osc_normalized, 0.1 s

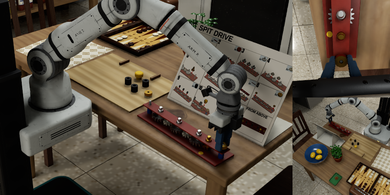R 259 -601 58, -1 0 -100, 100 1 -1, 28. Base. Camera -783 -1266 920, 63 60 -50, 70 -71 3

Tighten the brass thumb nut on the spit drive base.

[0.000, 0.000, 0.000, -0.012, 0.006, -0.332, 0.66, 0.000, 0.000, 0.000]
